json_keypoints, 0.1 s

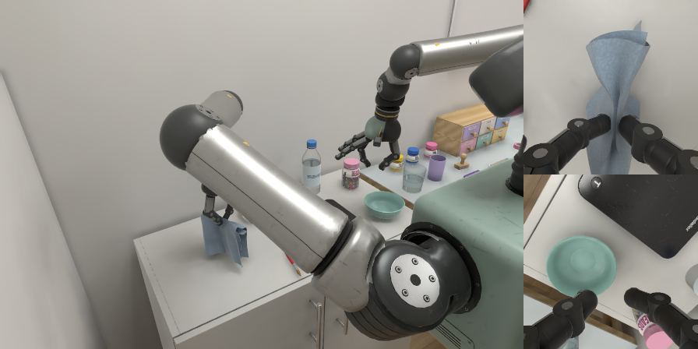R 529 -175 994, 14 0 -99, 75 66 11, 21, tips 0 -20 145, 23 102 129, 0 19 146, -23 102 129. L 607 266 934, 0 0 -100, -35 94 0, 4, tips 0 15 145, 23 -78 145, 0 -7 146, -23 -78 145. Camera -175 542 1510, 78 -39 -49, -48 -88 -5
{"right": {"points": [512.5, -175.5, 1113.0, 513.5, -188.3, 992.0, 544.1, -161.5, 996.3], "thumb": [0.0, -20.0, 145.0], "index": [23.0, 102.5, 128.9], "middle": [0.0, 18.5, 146.1], "ring": [-23.0, 102.4, 129.0]}, "left": {"points": [606.8, 266.1, 1053.6, 603.0, 276.9, 933.5, 611.5, 254.4, 933.6], "thumb": [0.0, 15.2, 144.7], "index": [23.0, -77.9, 145.3], "middle": [0.0, -6.6, 146.5], "ring": [-23.0, -77.9, 144.9]}}

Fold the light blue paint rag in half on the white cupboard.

{"right": {"points": [512.3, -175.5, 1113.1, 513.4, -188.3, 992.0, 543.8, -161.7, 996.3], "thumb": [0.0, -19.6, 144.9], "index": [23.0, 102.5, 128.8], "middle": [0.0, 17.9, 146.0], "ring": [-23.0, 102.5, 128.8]}, "left": {"points": [598.1, 288.0, 1040.7, 595.1, 296.8, 920.6, 602.1, 278.1, 920.7], "thumb": [0.0, 6.4, 141.3], "index": [23.0, -77.8, 145.4], "middle": [0.0, 6.9, 140.3], "ring": [-23.0, -77.8, 145.0]}}
